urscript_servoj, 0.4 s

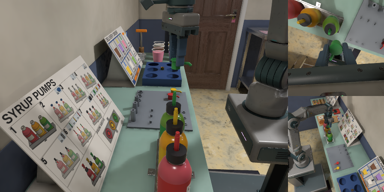R joints -40 6 -12 98 2 75 1, 437 227 1102, 0 0 -100, 43 -90 0, 29. Torso joints 455. Camera 471 778 1265, 9 -89 -45, -100 -10 0
servoj([-0.6913, 0.1121, -0.2174, 1.7174, 0.0401, 1.3071, 0.0207])
rq_move(189)
set_torso([0.455])

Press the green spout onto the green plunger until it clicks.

servoj([-0.7586, 0.1520, -0.2489, 1.7171, 0.0570, 1.2678, 0.0509])
rq_move(254)
